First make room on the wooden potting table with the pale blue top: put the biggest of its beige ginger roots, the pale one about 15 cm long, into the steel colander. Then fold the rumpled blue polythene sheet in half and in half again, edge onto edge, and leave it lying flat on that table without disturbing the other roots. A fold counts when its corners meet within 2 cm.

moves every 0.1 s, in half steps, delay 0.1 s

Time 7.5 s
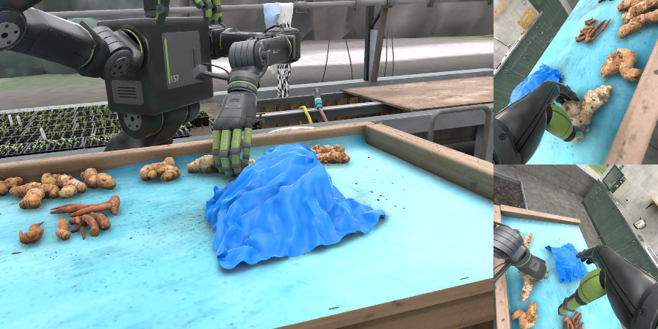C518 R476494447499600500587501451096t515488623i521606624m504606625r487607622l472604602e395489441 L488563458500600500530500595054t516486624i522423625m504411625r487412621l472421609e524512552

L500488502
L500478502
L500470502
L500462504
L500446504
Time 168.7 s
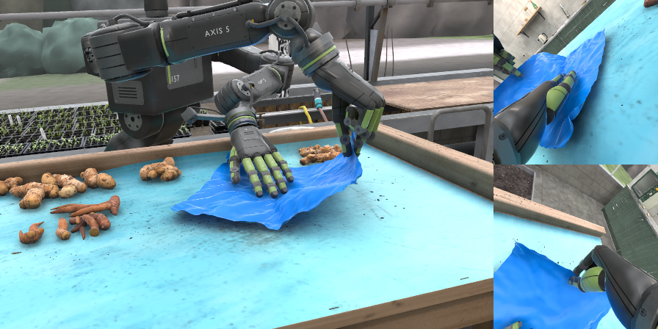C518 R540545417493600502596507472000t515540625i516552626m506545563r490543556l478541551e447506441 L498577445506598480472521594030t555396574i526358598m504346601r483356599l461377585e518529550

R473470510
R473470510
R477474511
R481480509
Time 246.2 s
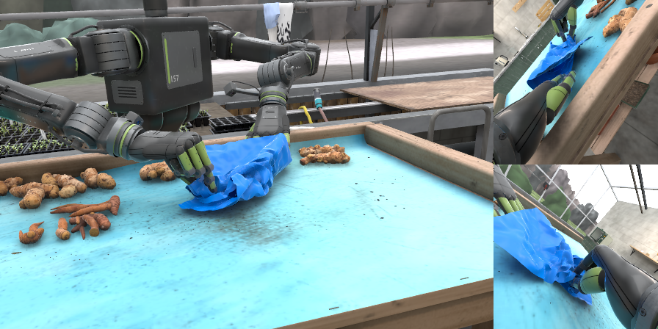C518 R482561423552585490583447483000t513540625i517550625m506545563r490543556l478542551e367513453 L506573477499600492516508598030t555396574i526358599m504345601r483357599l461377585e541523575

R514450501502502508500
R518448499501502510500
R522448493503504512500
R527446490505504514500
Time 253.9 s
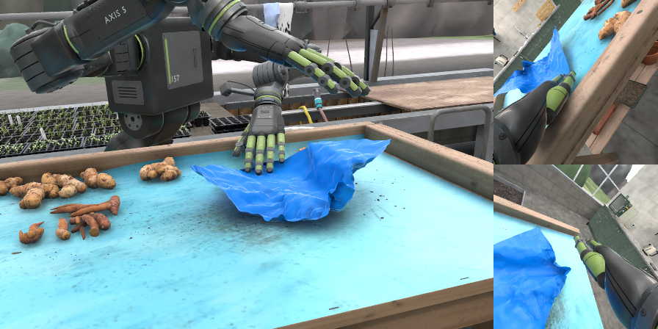C518 R514527402513599497596487474029t558603574i527642598m504652603r482643599l459619590e418508435 L503574479499600493516507598030t555396574i526358599m503345600r483357599l461377585e541524576

Rr501499501
Rl500502498
Ri500499501r500500501
hold
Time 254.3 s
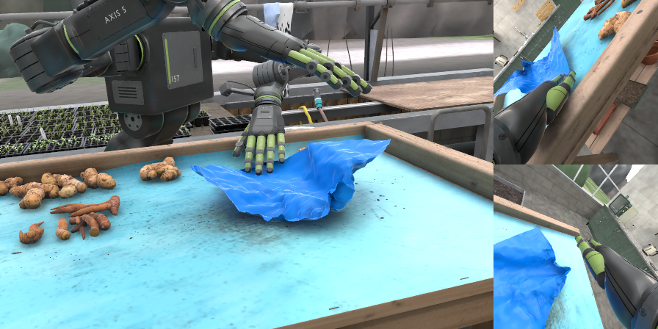C518 R514527402513599497596487474029t556604574i526642599m505654602r483642600l460623585e418508435 L503574479499600493516507598030t555396574i526358599m503345600r483357599l461377585e541524576

hold
hold
Rr500500499
hold
hold
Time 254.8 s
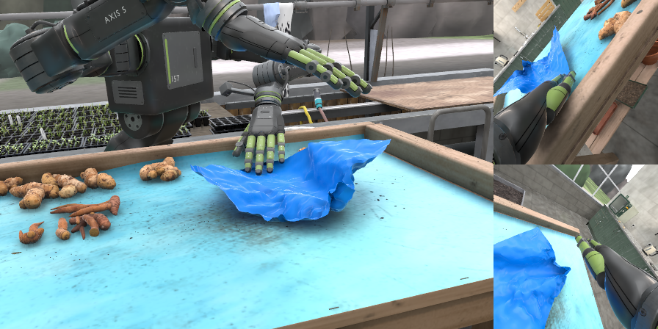C518 R514527402513599497596487474028t556604574i526641599m505654602r483642600l460623585e418508435 L503574479499600493516507598030t555396574i526358599m503345600r483357599l461377585e541524576

R493502510
R485510519500500498500r500500501
R470522534498500496500
R457532550498500496500
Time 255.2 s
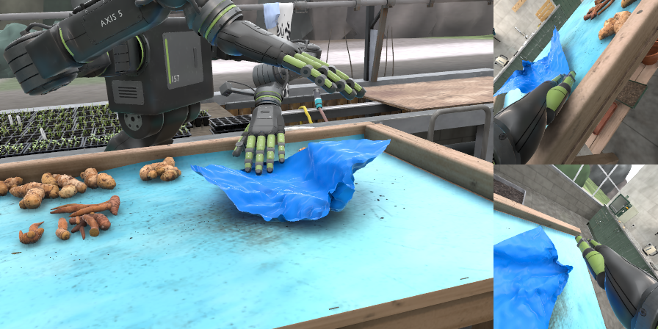C518 R512529405514599497595486474028t556604574i526641599m505654602r483643600l460623585e415508435 L503574479499600493516507598030t555396574i526358599m503345600r483357599l461377585e541524576

R446542561498500496500
R444548567498500494500
R444550569498498494500r500500499
R442550569498498496500
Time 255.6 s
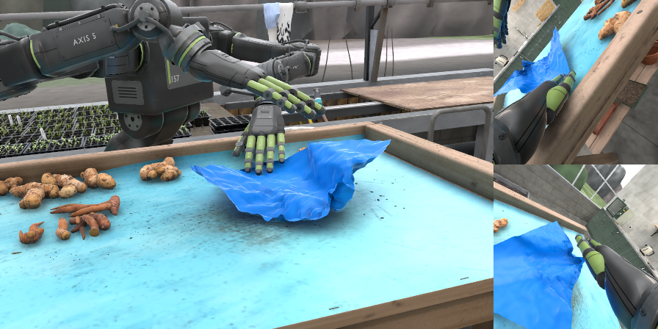C518 R501539417518598495595481474028t556604574i526641599m505654602r483643600l460623585e397511438 L503574479499600493516507598030t555396574i526358599m503345600r483357599l461377585e541524576

R442550567500500496500
R444550567500500496500
R446550563498498496500
R453550555498498496500r500500501
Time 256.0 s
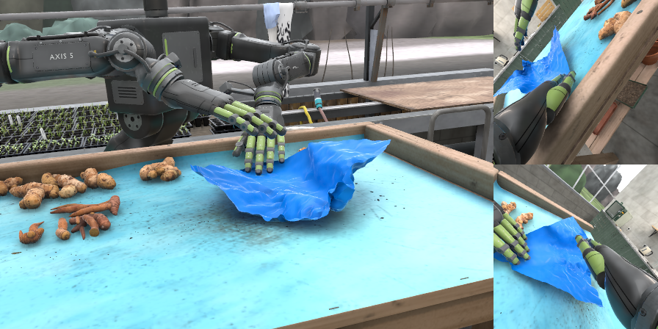C518 R488551431522597494594478474028t556604574i526641599m505654602r483643599l460623585e380509444 L503574479499600493516507598030t555396574i526358599m503345600r483357599l461377585e541524576

R472556534
R491564514
R502568500
R504564496r500500499
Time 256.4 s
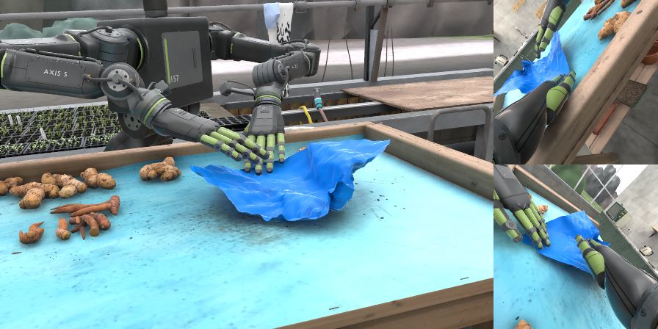C518 R483564436523597494594476475028t556604574i526641599m505654602r483643600l460623585e374506448 L503573479498600493516507598030t555396574i526358599m503345600r483357599l461377585e541524576

R504556494
R507546488
R514528475
R520512461r500500501
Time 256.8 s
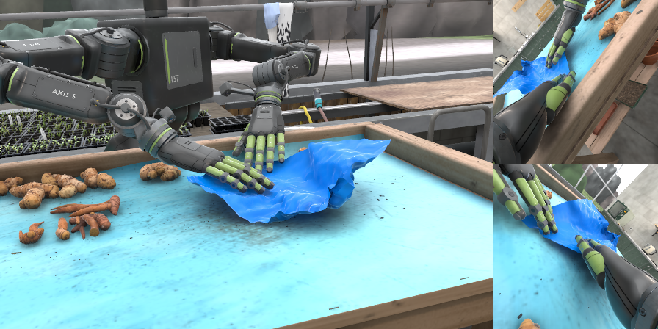C518 R485576433523597494594476475028t556604574i526641599m505654602r483643599l460623585e378509446 L503573479499600493516507598030t555396574i526358599m503345600r483357599l461377585e541524576

R527502454r500500501
R527498450
R527496448
R527496450
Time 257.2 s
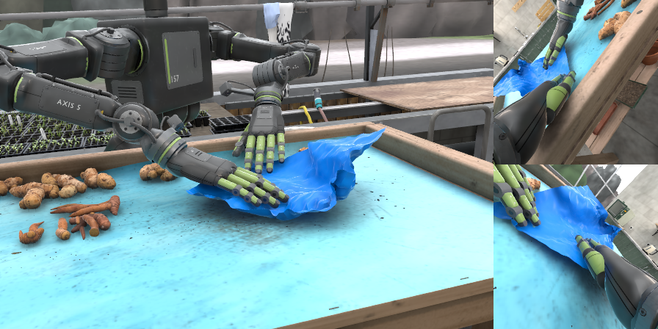C518 R490577423523597494594476475029t556604574i527642599m505654602r483643600l460623585e384512443 L503574479499600493516507598030t555396574i526358599m503345600r483357599l461377585e541524576

R527498452r500500499
R529496450e537508484
R529496450e539506486
R527496450500502498500e541508486
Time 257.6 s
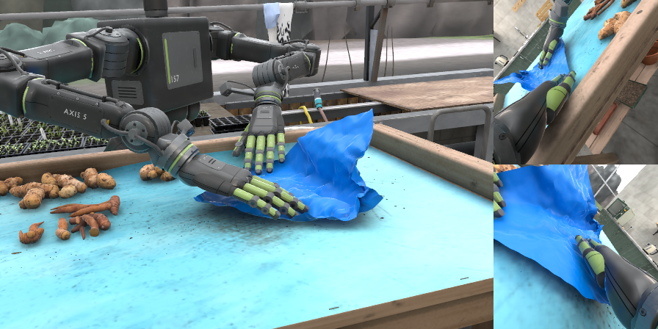C518 R497577412523597494594476475029t556604574i527641599m505654602r483643599l460623585e391515440 L503574479499600493516507598030t555396574i526358599m503345600r483357599l461377585e541524576

R525500451r500500501
R527496450
R527496450
R527498452
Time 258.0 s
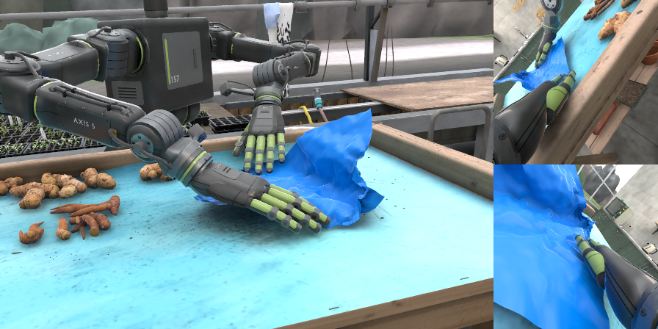C518 R504577401524597495594476474029t556604574i527641599m505654602r483643600l460623585e400517438 L503574479499600493516507598030t555396574i526358599m503345600r483357599l461377585e541524576

R527498452r500500499
R527494452
R522480459
R516460471
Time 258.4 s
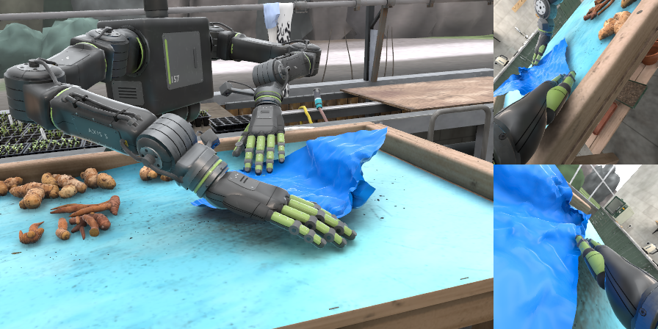C518 R510576390523597495594476474029t556604574i527641599m505654602r483643599l460623585e411521436 L503574479499600493516507598030t555396574i526358599m503345600r483357599l461377585e541524576

R507438486
R498426504r500500501
R488430527
R481444549
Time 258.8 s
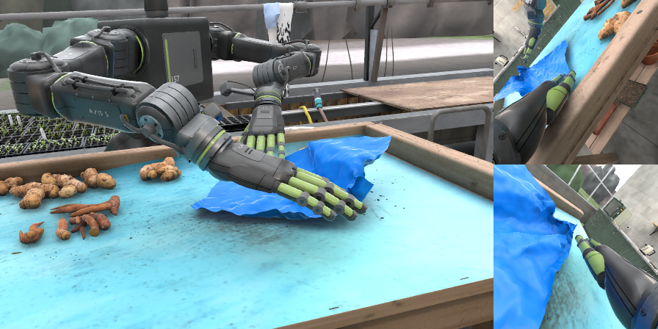C518 R511563388524597494594476474029t556604574i527641599m505654602r483643599l460623585e413518436 L503574479499600493516507598030t555396574i526358599m503345600r483357599l461377585e541524576

R472470572500498500500
R467490588r500500499
R464502596
R464502598500498500500
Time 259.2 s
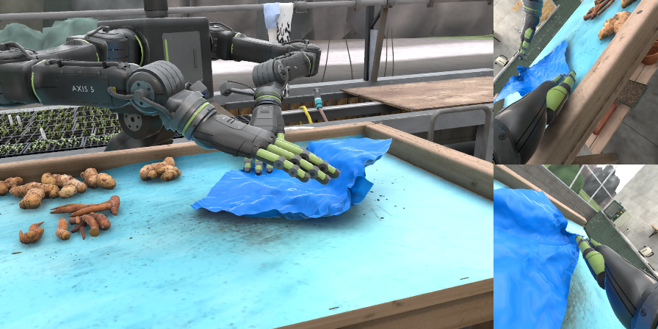C518 R504559403524597494594475475029t556604574i527641599m505654602r483643600l460623585e400514437 L503574479499600493516507598030t555396574i526358599m503345600r483357599l461377585e541524576

R462502598500496502500
R462502598r500500501
R464504598502498500500
R466506594502498500500
